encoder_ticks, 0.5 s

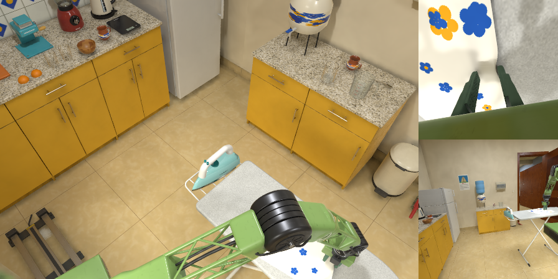R joints 16 57 85 1 39 -41, 948 -257 887, 0 1 -100, 41 -91 -1, 37. Torso joints 737. Base. Camera 287 -388 2231, 34 54 -77, 84 -54 0
2234,2693,3010,2062,2493,1577,37,737,0,0,2048

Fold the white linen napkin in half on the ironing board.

2231,2695,3013,2047,2482,1591,37,737,0,0,2048
